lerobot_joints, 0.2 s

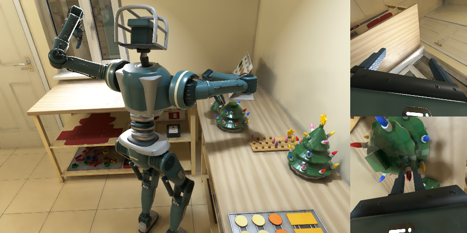R joints 87 46 -97 117 -116 99 -135, 445 -242 143, 24 -37 -90, -38 82 -43, 22. L joints 62 141 -24 102 88 -108 -32, 83 632 538, 5 64 -77, -2 77 64, 110. Torso joints 427. Base. Camera -808 -734 835, 71 49 -51, 54 -84 -5
{"right_j1.pos": 87.3, "right_j2.pos": 46.4, "right_j3.pos": -97.0, "right_j4.pos": 116.7, "right_j5.pos": -116.4, "right_j6.pos": 98.7, "right_j7.pos": -135.1, "right_grip.pos": 20, "left_j1.pos": 62.4, "left_j2.pos": 140.7, "left_j3.pos": -23.9, "left_j4.pos": 101.8, "left_j5.pos": 87.8, "left_j6.pos": -108.1, "left_j7.pos": -32.1, "left_grip.pos": 100, "t1.pos": 427.1, "forward.pos": 0.0, "left.pos": 0.0, "turn_left.pos": 0.0}

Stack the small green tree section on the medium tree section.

{"right_j1.pos": 88.3, "right_j2.pos": 45.2, "right_j3.pos": -96.0, "right_j4.pos": 116.3, "right_j5.pos": -114.9, "right_j6.pos": 100.1, "right_j7.pos": -134.9, "right_grip.pos": 20, "left_j1.pos": 62.4, "left_j2.pos": 140.7, "left_j3.pos": -24.0, "left_j4.pos": 101.8, "left_j5.pos": 87.8, "left_j6.pos": -108.1, "left_j7.pos": -32.1, "left_grip.pos": 100, "t1.pos": 427.1, "forward.pos": -0.1, "left.pos": 0.0, "turn_left.pos": 0.0}
